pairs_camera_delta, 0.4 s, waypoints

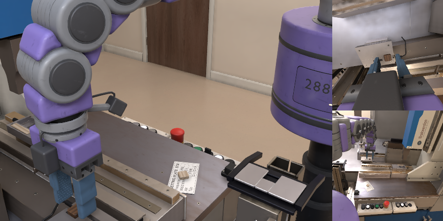R -139 136 574, 2 89 45, -78 -27 56, 45. Camera 497, -1 -89 -45

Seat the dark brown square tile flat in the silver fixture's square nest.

position x=+6 y=-65 z=-24 rotation rx=+0.0 ry=+0.3 rz=+0.5 grip=+20
